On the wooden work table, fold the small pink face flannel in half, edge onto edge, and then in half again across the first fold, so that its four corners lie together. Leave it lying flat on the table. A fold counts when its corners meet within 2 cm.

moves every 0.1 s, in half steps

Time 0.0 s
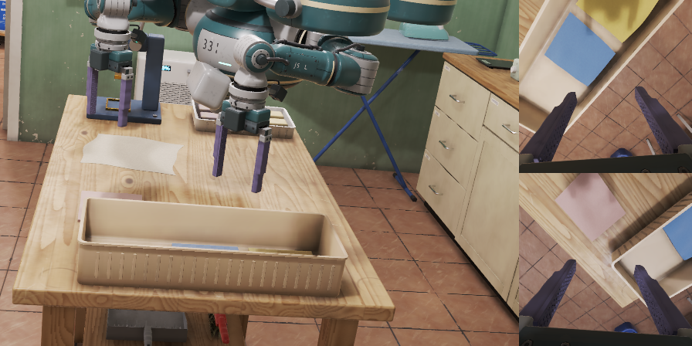C520 R438625639500600500581500441080e425579692 L507631591500600500581500441080e555578619

R500500500500500500460
R498504502500506500460
R497510505500514500460e493498507
R494518511502524500500e490498510
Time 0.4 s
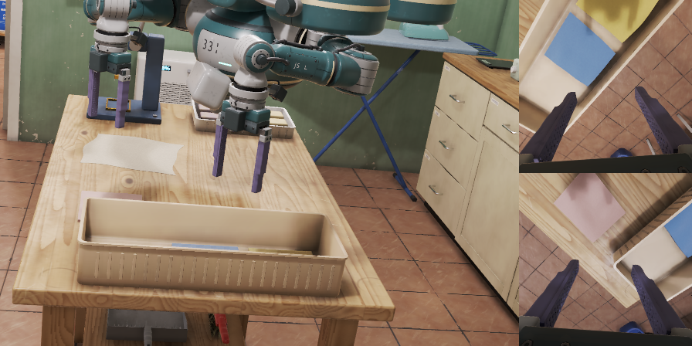C520 R438626640500600500577500436068e425579692 L507631591500600500581500441080e555579619

R489524516502534498460e485508513
R486532520502544498460e480518520
R485538525502554498500
R482544527504562499500
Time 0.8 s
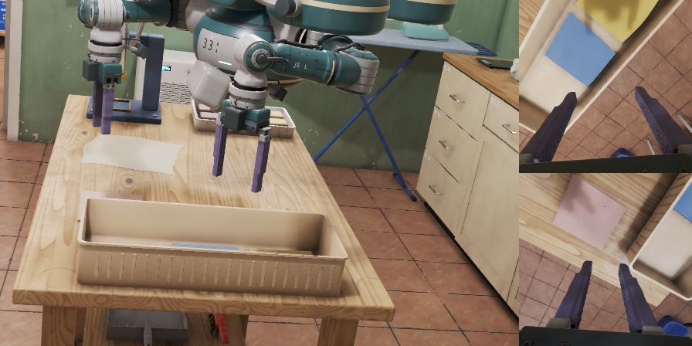C520 R435634644501600502550501413032e421581696 L507631591500600500581500441080e555578619

R481550531504570499500
R481552531504572499500
R480554531504574499500
R482554529504572499500
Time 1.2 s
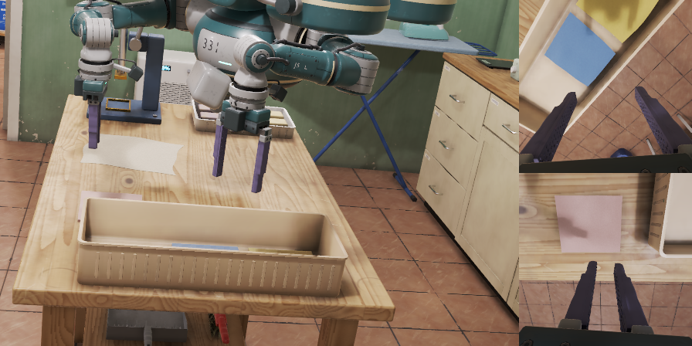C520 R430645651504600504499504400023e416588702 L507631591500600500581500441080e555578619

R482554527504572499500
R485556524504572499500
R485558524504574499500
R485560522504574501500
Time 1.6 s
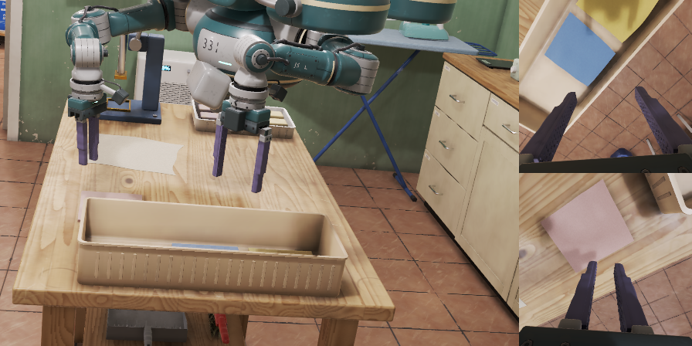C520 R427655655506600505455507411023e414594707 L507631591500600500581500441080e555578619

R488560518504572501500
R491558516504570499500
R491554513502566498500
R492548511502558500500
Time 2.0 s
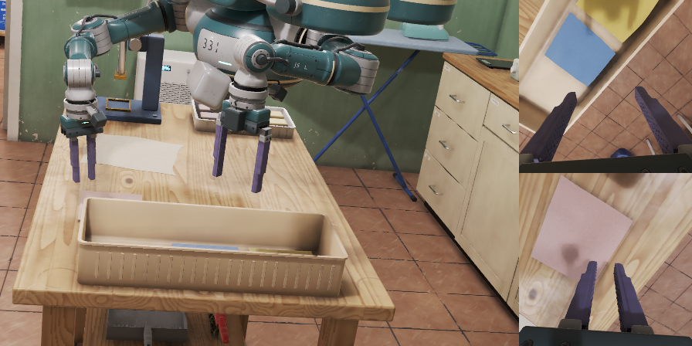C520 R425669659509600503414510449023e414600711 L507631591500600500581500441080e555578619

R494542507502550500500
R497536505502542500500
R497530504502534500500
R500524502502526500500
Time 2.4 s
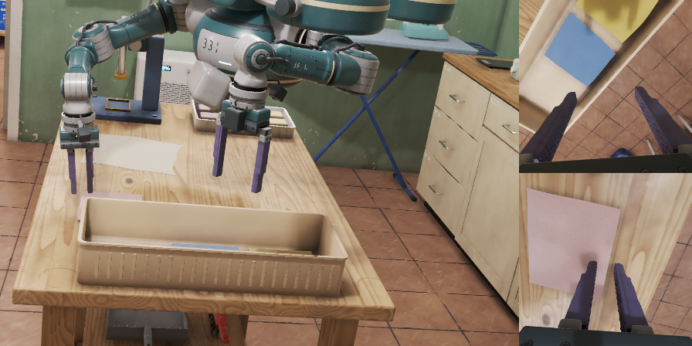C520 R424676660510599502404510474023e415604713 L507631591500600500581500441080e555578619

R500516502500520500500
R500510502500512500500
R498504500
hold
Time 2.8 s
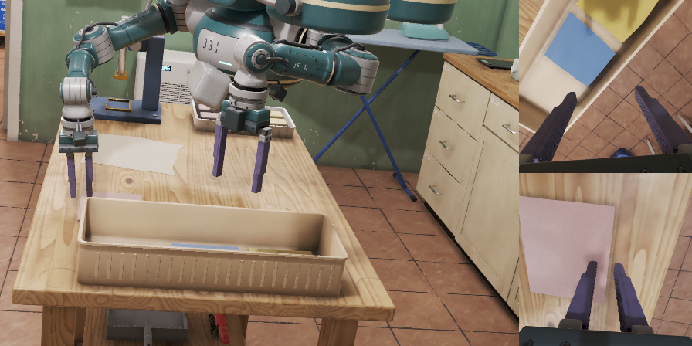C520 R424678660510599502402510484023e415606713 L507631591500600500581500441080e555578619

hold
hold
R500502500
R500506498
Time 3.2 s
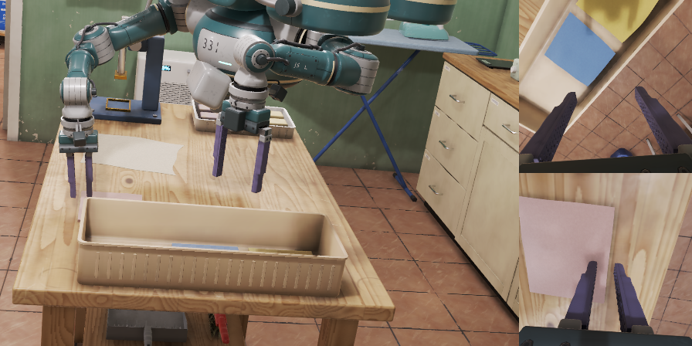C520 R424678660510599502402510483023e415606713 L507631591500600500581500441080e555578619

R501508496500502500500
R501508494
R501510496
R502510498
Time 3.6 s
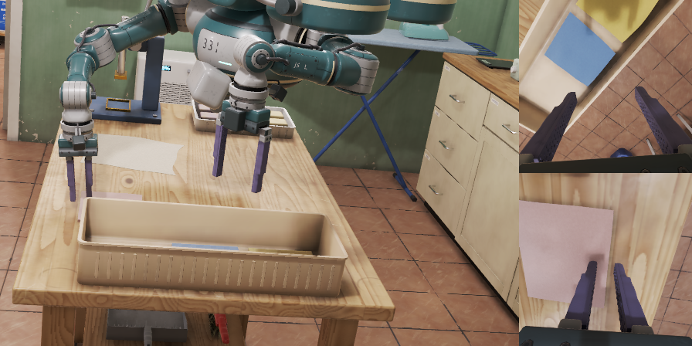C520 R424680659510599502402510484023e416606712 L507631591500600500581500441080e555578619

R502510500
R500510500
R500512500
R500510500
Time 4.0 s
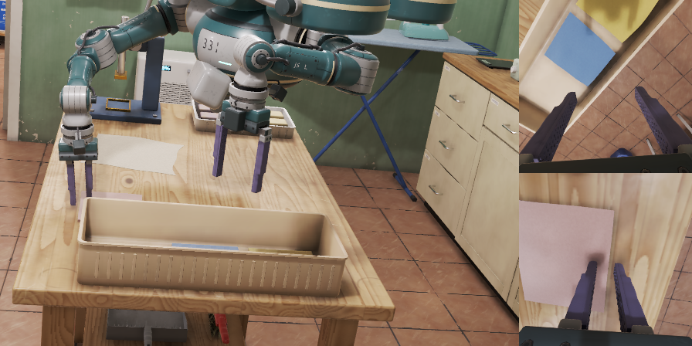C520 R424683659510599502402510484023e417607712 L507631591500600500581500441080e555578619

R500510502
R498510500
R500510500
R500510500
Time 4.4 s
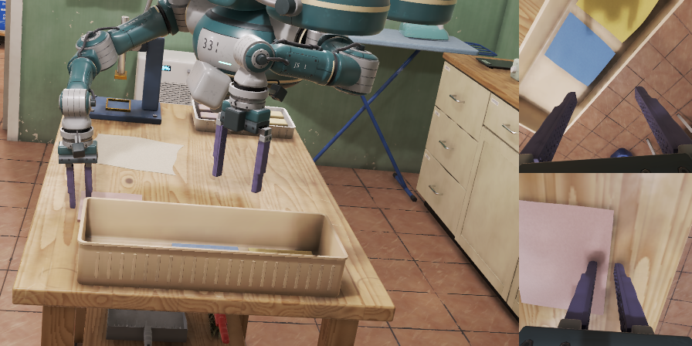C520 R424684659510599502402510484023e417608711 L507631591500600500581500441080e555578619

R500500500
hold
hold
hold
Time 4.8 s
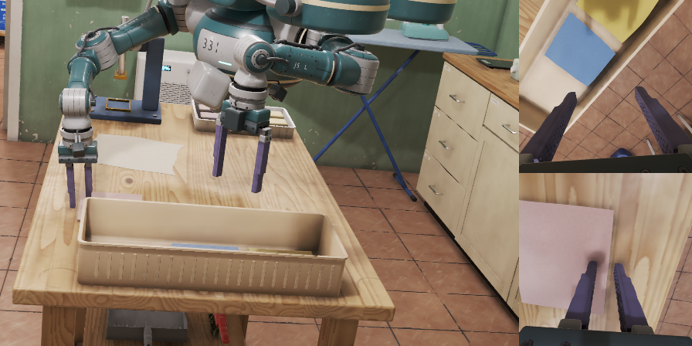C520 R424684659510599502402510484023e417608712 L507631591500600500581500441080e555578619

hold
hold
R500504500499500496500
R500506500500500492497
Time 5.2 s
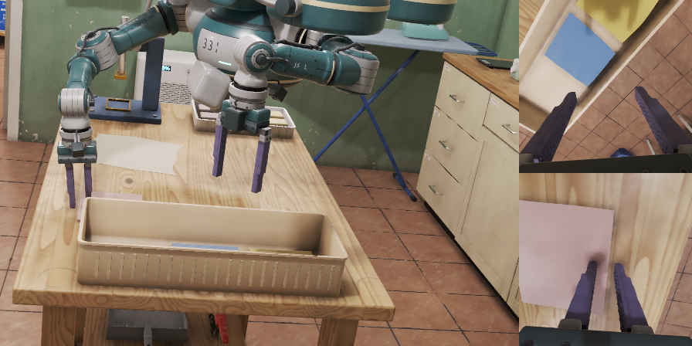C520 R424684659511599502402511484023e417608712 L507631591500600500581500441080e555578619

R502506500501500494496
hold
hold
R504508501498500498497
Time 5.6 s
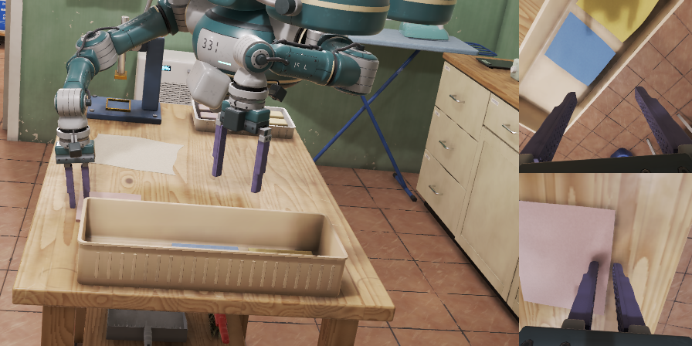C520 R424684659513599502402513484017e418608711 L507631591500600500581500441080e555578619

hold
R506506501500500500497
hold
R506506501500500498497
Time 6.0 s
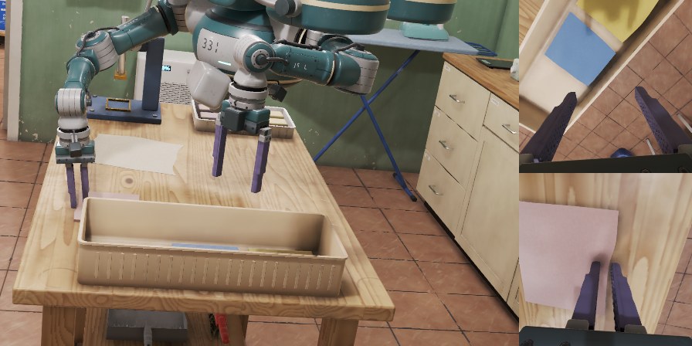C520 R424684659513599502402513484013e417608711 L507631591500600500581500441080e555578619

hold
hold
R506504501500500498500
R508504502501500496500
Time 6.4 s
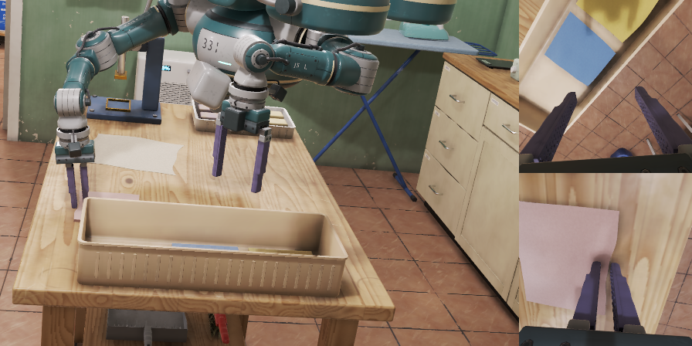C520 R424684659514599502402514484013e418608711 L507631591500600500581500441080e555578619

hold
R508502502
R506500501
R504498503500500500497
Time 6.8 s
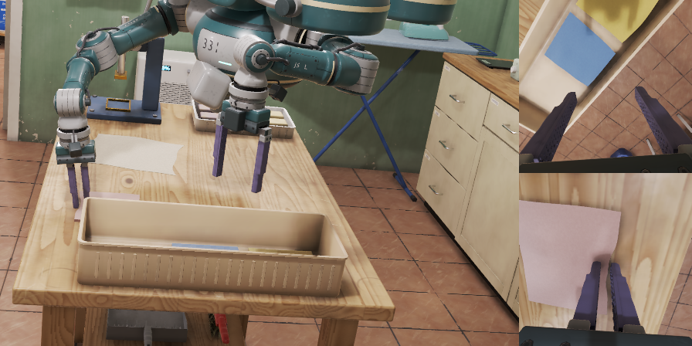C520 R425684659515599502402516484013e418608711 L507631591500600500581500441080e555578619

R502492500500500500496
R504488501500500500508
R506478501498500508500
R508472502497500514497
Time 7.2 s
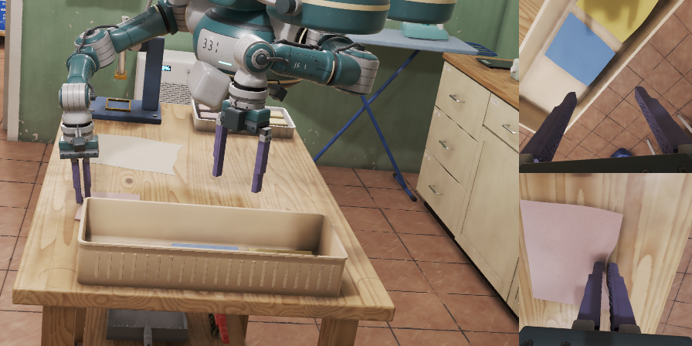C520 R426680660512599501402512484009e416607713 L507631591500600500581500441080e555578619

R512468502499500516500
R516466503499500514497
R512478502
R504492501500500502497
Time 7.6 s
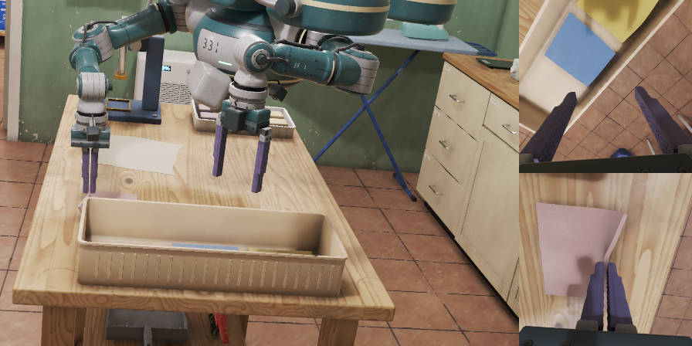C520 R428675660504600500401504484004e415605714 L507631591500600500581500441080e555578619

hold
hold
R500500500500500500508
R500500500500500500508
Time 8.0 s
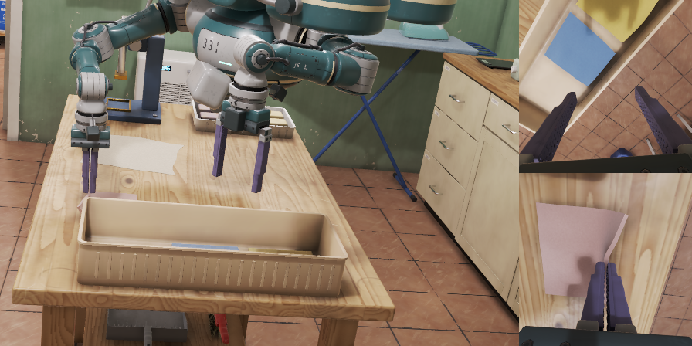C520 R428675660504600500401503484003e415605714 L507631591500600500581500441080e555578619

hold
hold
hold
hold
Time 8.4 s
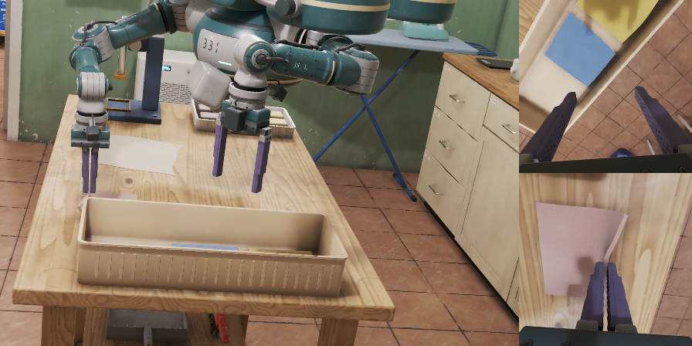C520 R428675660504600500401504484004e415605714 L507631591500600500581500441080e555578619

hold
hold
hold
R514482503499500504500
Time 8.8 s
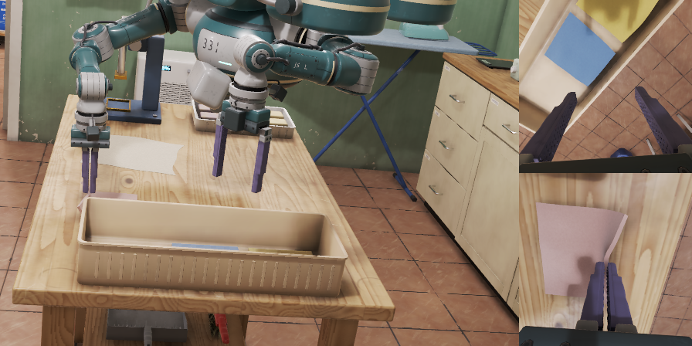C520 R428674660503600500401503484004e415605714 L507631591500600500581500441080e555578619

R529466506500500508500
R541466510
R551476512
R558490514
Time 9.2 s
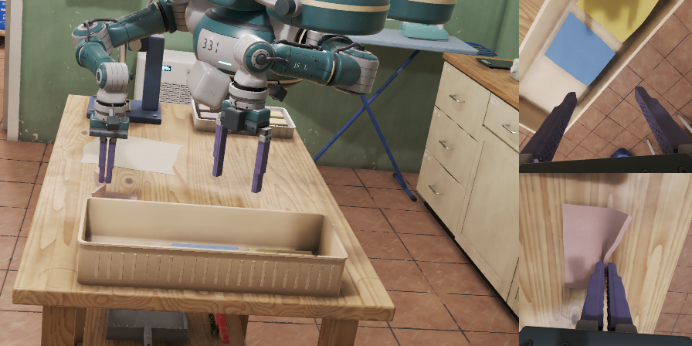C520 R436668662500600500401500484004e414603713 L507631591500600500581500441080e555578619

R561502512
R556516513
R551526512
R543532509
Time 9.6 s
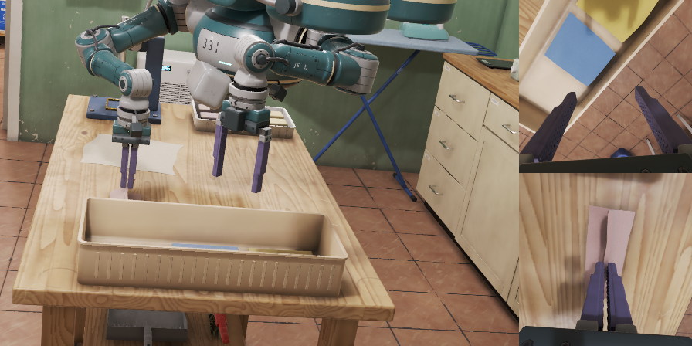C520 R448671665500600500401500484004e417607711 L507631591500600500581500441080e555578619

R534534505
R524532503
R514526503
R508516502
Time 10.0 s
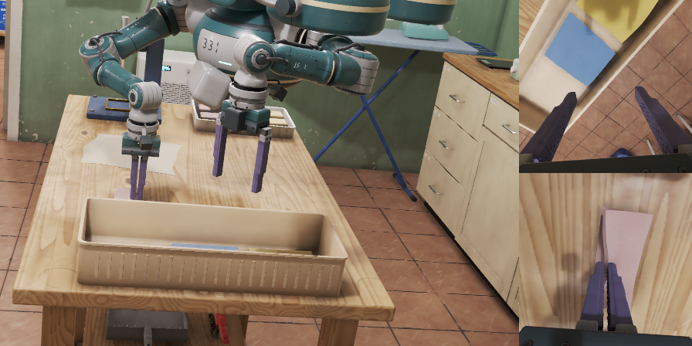C520 R453678666500600500401500484004e420611710 L507631591500600500581500441080e555578619

hold
R500502500500500500508
hold
hold
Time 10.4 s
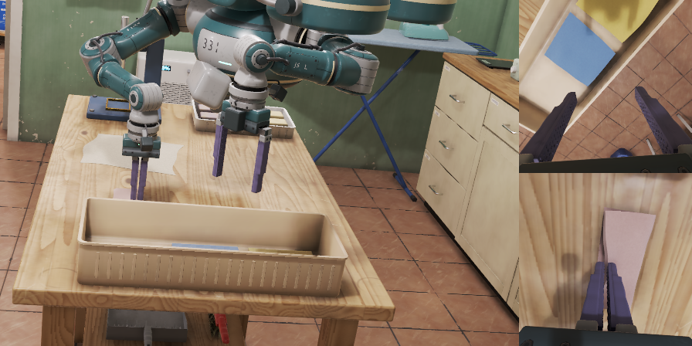C520 R454678666500600500401500484004e420611710 L507631591500600500581500441080e555578619

hold
hold
hold
hold
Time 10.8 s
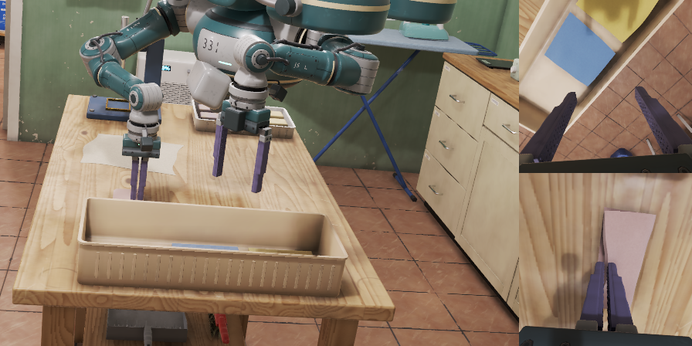C520 R454678666500600500401500484004e420611710 L507631591500600500581500441080e555578619

R500498500500500500520
R500496500
R500490500
R498484500500500500515
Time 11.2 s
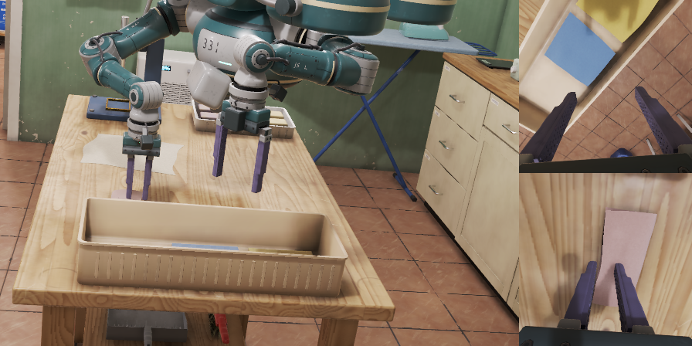C520 R454677666500600500401500484028e420611710 L507631591500600500581500441080e555578619

R498480498500498500500
R499478494500492500500
R497476485502466498500
R495476474505440497500
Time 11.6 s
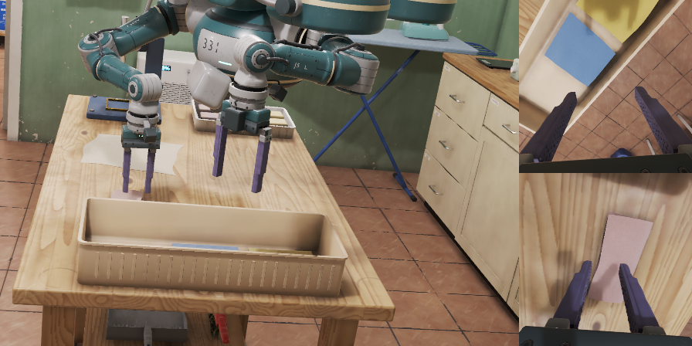C520 R453673665500600501403500474037e419608708 L507631591500600500581500441080e555578619

R495482466505428495500
R495490464505426495500
R493498464505426495500
R491502462505426497500
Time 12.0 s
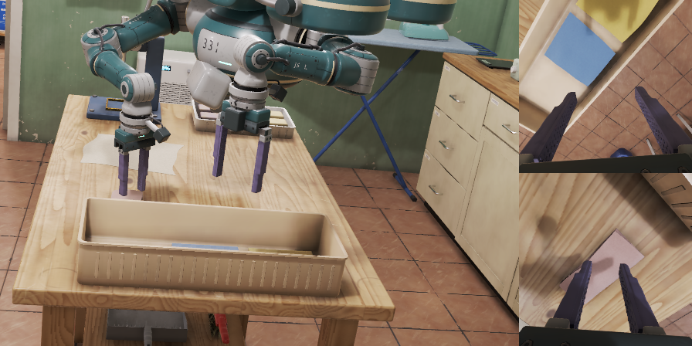C520 R452670656502600506435506424037e422604701 L507631591500600500581500441080e555578619

R491508462505424497500
R493512464505426497500
R492516468505428495500
R493520472505434497500
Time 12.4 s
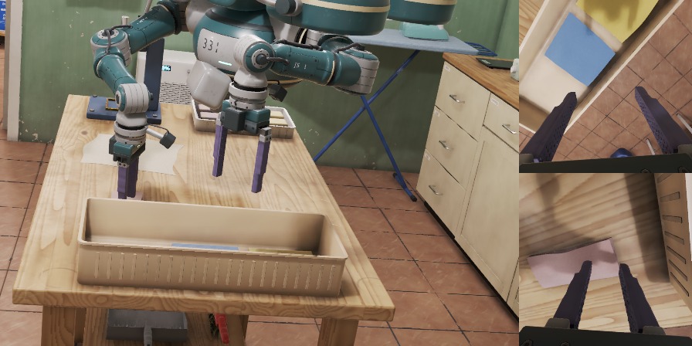C520 R450673649500599511482511402037e429602693 L507631591500600500581500441080e555578619

R496522481503444496500
R496520487502454498500
R497516495502466498500
R498512498500476498500
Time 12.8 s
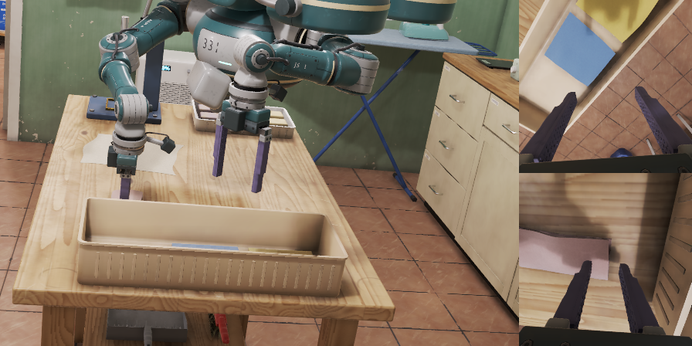C520 R450677647498599513512513402037e434603690 L507631591500600500581500441080e555578619

hold
hold
hold
R504504503
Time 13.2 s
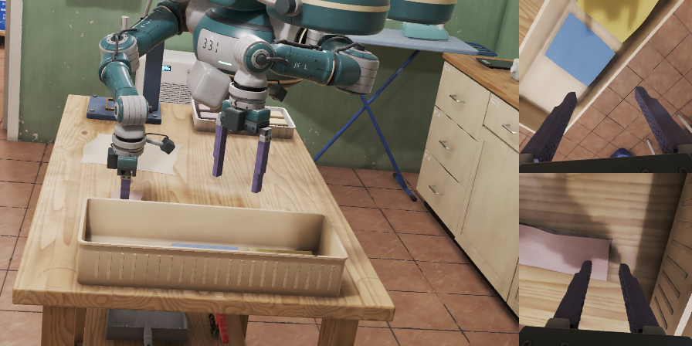C520 R449678647498599513515513402037e434603690 L507631591500600500581500441080e555578619

R507510507500502502500
R508516510500504502500
R507520507500506500500
R503520505
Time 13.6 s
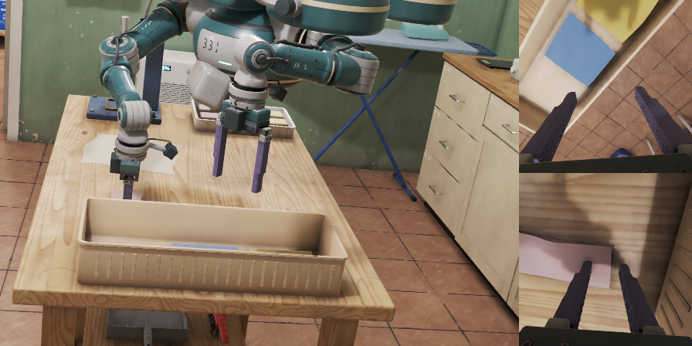C520 R451681648498599513513513402037e434605691 L507631591500600500581500441080e555578619

R502516500500504500500
R500514500
R500514500500500500494
R499510504502500500500
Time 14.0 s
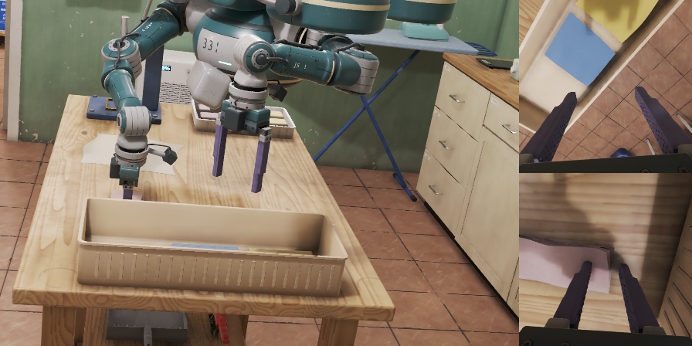C520 R451684648498599513511513402037e436606691 L507631591500600500581500441080e555578619

R501506506506500501488
R500506508506500501500
R501504506506500501491
R500504508506500499500
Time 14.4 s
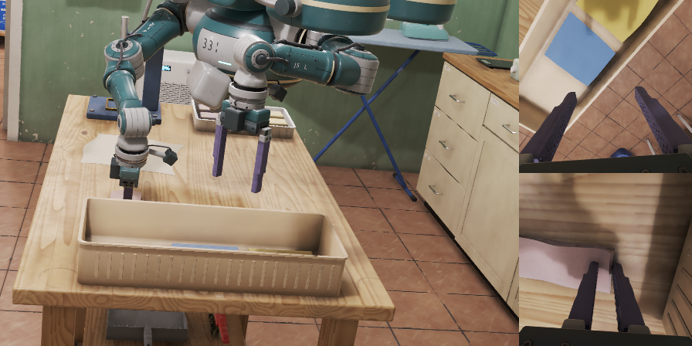C520 R451683649497598517511517402019e437606689 L507631591500600500581500441080e555578619

R500506510508500500494
R500506512508500502500
R500506512508500502494
hold
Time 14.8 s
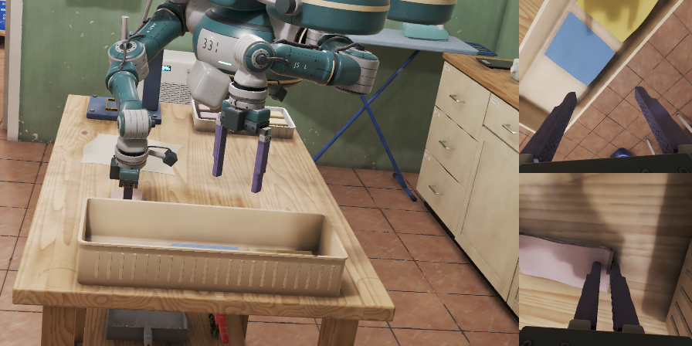C520 R451683650497597523511523403012e440606688 L507631591500600500581500441080e555578619

R500506508504500499494
R500504508502500500494
R502504511502500500495
R502500509500500500500
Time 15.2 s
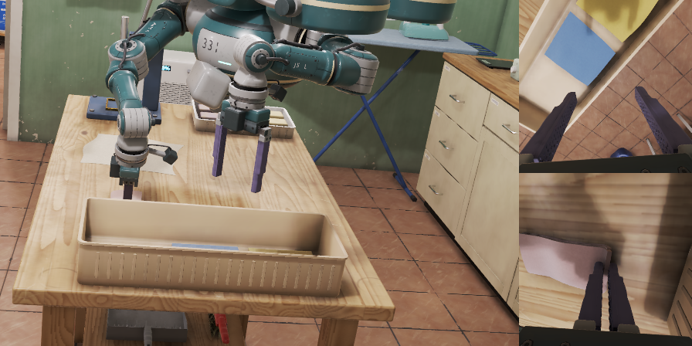C520 R450682651496597524511524404006e440605688 L507631591500600500581500441080e555578619

R502496502496500499500
R503486496488500498500
R502476492482500496500
R500468492478500498500
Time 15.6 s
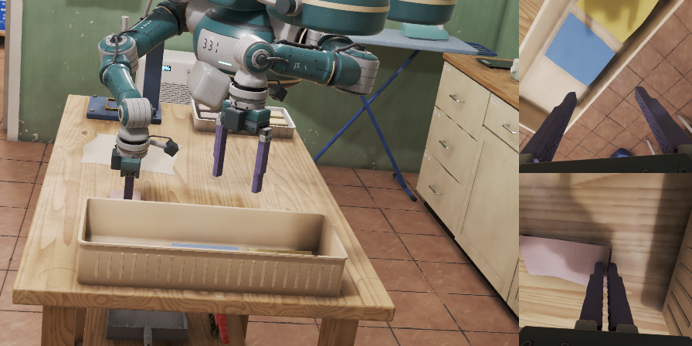C520 R451678650498599515512515402005e434604691 L507631591500600500581500441080e555578619

R501468496480500498500
R500478498486500497500
hold
hold
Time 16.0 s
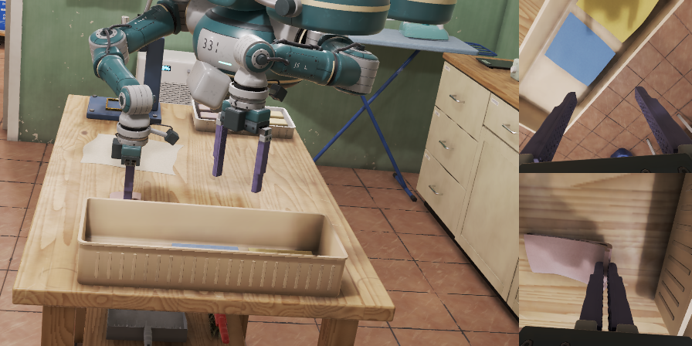C520 R451674650499600507512507401005e427602695 L507631591500600500581500441080e555578619

hold
R499486516484500499500
R498474532470500498500
R495472546464500497500
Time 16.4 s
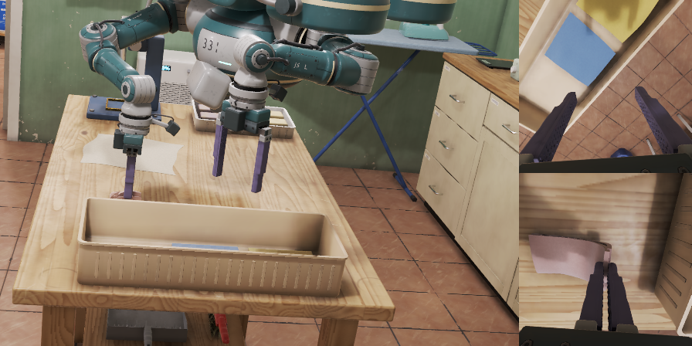C520 R450671654500600492512492401005e420601701 L507631591500600500581500441080e555578619

R494480548466500495500
R496492550466500495500
R496500548464500495500
R497508544464500495500
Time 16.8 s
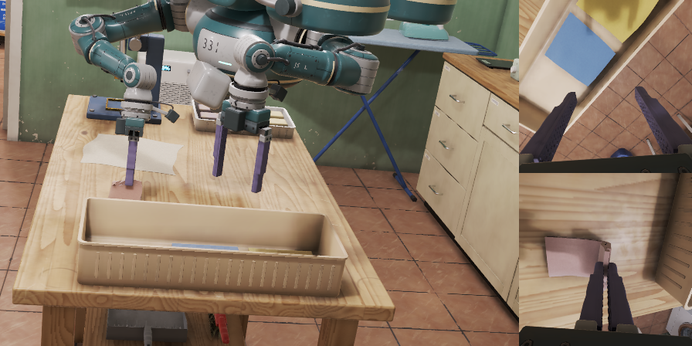C520 R449669663503595470511470405005e410602721 L507631591500600500581500441080e555578619

R498516542466500495500
R498524538472500496500
R499528536480500498500
R498528530488498500500
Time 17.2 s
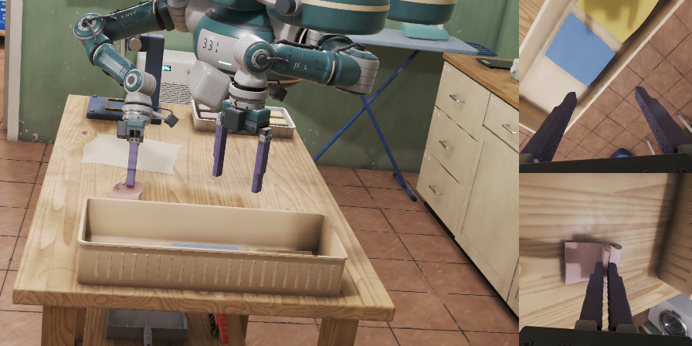C520 R448673672505587452510451413005e409604740 L507631591500600500581500441080e555578619

R497526526
R496520522
R498514522
R498510520e506506522
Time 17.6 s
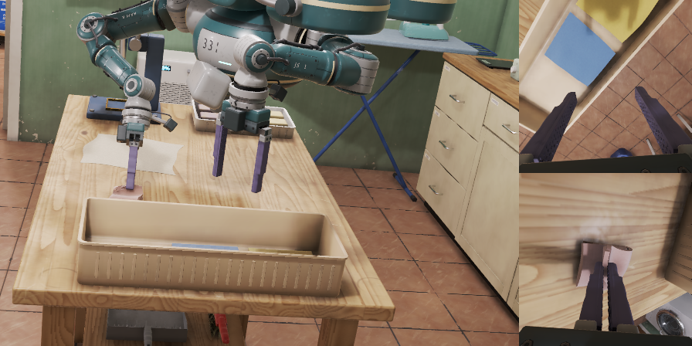C520 R448677677506586449510449415005e410605746 L507631591500600500581500441080e555578619

R499506516e509510524
R498504510
hold
hold
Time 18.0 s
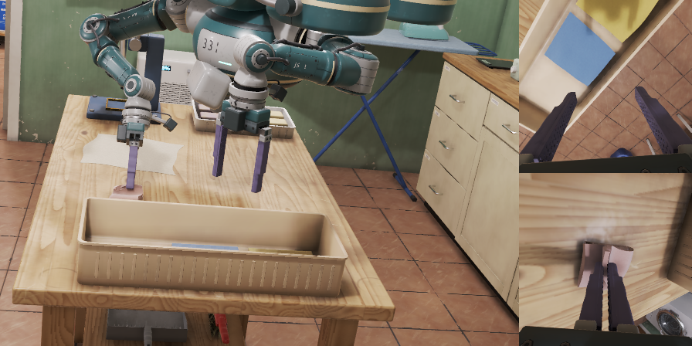C520 R448678679506586449510449415005e411606749 L507631591500600500581500441080e555578619

hold
R500502502502502500510
R500502502502502500509
R500502500502500500500
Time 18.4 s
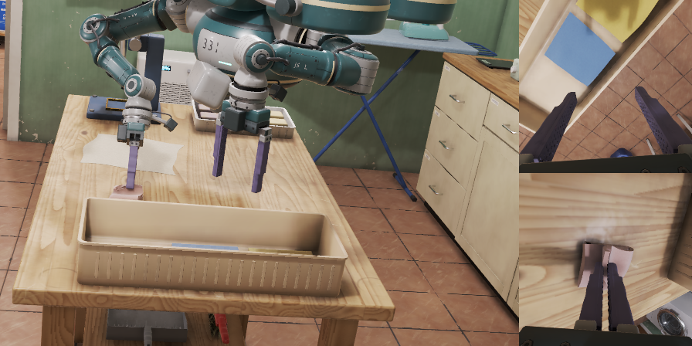C520 R448678679505586450510449414011e411606749 L507631591500600500581500441080e555578619

hold
hold
hold
R500500500
